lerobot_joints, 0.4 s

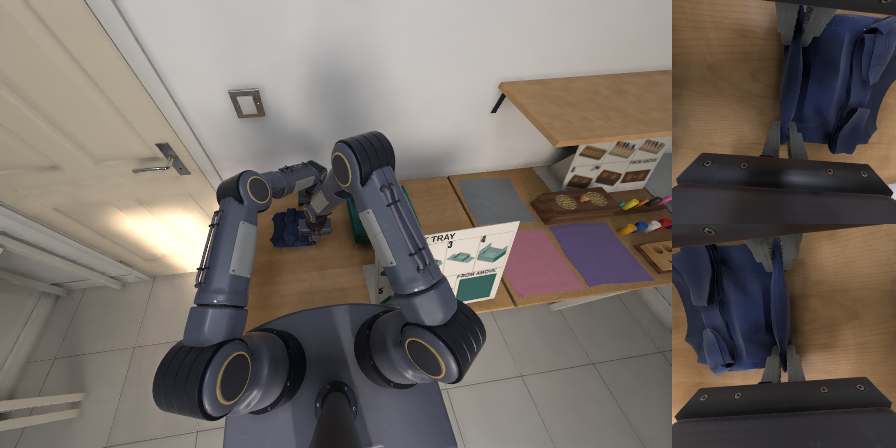R joints -28 70 -12 92 -7 17 30, 479 20 20, 11 14 -98, 0 -99 -14, 8. L joints -12 86 13 48 -45 65 -139, 595 17 21, -3 14 -99, 0 99 14, 10. Torso joints 589. Base. Head -8 58. Camera 42 -10 808, 52 -7 -85, -14 -99 0
{"right_j1.pos": -28.3, "right_j2.pos": 70.2, "right_j3.pos": -12.0, "right_j4.pos": 92.1, "right_j5.pos": -7.2, "right_j6.pos": 17.1, "right_j7.pos": 30.3, "right_grip.pos": 7, "left_j1.pos": -11.7, "left_j2.pos": 85.5, "left_j3.pos": 12.6, "left_j4.pos": 48.1, "left_j5.pos": -44.6, "left_j6.pos": 64.7, "left_j7.pos": -139.2, "left_grip.pos": 9, "t1.pos": 588.7, "forward.pos": 0.0, "left.pos": 0.0, "turn_left.pos": 0.0, "pan.pos": -7.9, "tilt.pos": 57.9}

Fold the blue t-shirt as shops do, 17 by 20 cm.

{"right_j1.pos": -28.3, "right_j2.pos": 70.5, "right_j3.pos": -12.0, "right_j4.pos": 92.1, "right_j5.pos": -7.1, "right_j6.pos": 17.0, "right_j7.pos": 30.4, "right_grip.pos": 4, "left_j1.pos": -11.5, "left_j2.pos": 85.7, "left_j3.pos": 12.6, "left_j4.pos": 48.0, "left_j5.pos": -44.6, "left_j6.pos": 64.7, "left_j7.pos": -139.4, "left_grip.pos": 4, "t1.pos": 588.5, "forward.pos": 0.0, "left.pos": -0.1, "turn_left.pos": 0.0, "pan.pos": -8.0, "tilt.pos": 57.9}
